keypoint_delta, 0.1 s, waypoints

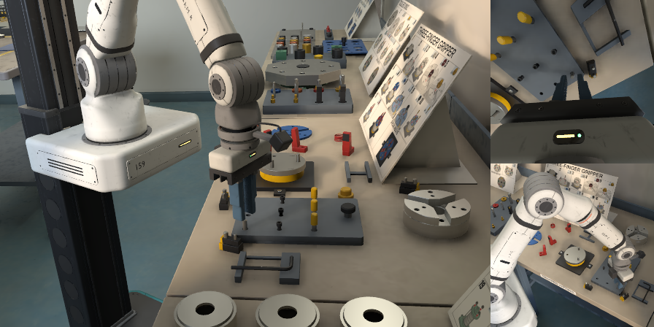R -23 414 776, 0 100 0, -60 0 -80, 20. Base. Camera 468, -2 39 92, 100 5 0

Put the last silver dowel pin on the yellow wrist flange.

R501515500498500500498500500 B501500500
